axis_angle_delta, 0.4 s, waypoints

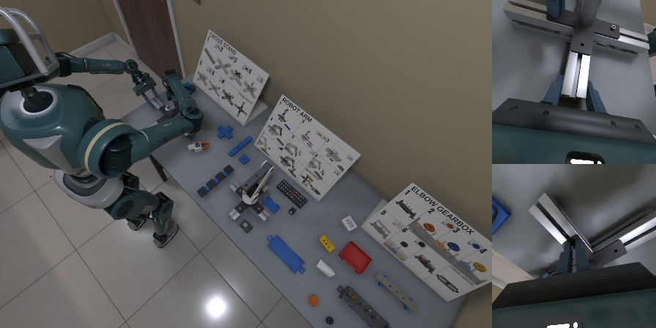R 498 -26 58, 0 1 -100, -61 -79 -1, 8. L 470 113 24, -16 -72 -68, -97 22 0, 40. Base. Camera -97 -740 1158, 41 20 -89, 53 -85 5

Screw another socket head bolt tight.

right position: 0.0 0.0 0.0; rotation: -0.03 0.06 -1.00 4.3; gripper: 0.0
left position: 0.0 0.0 0.0; rotation: 0.53 0.80 -0.29 0.5; gripper: 2.8
base: 0.0 0.0 0.0
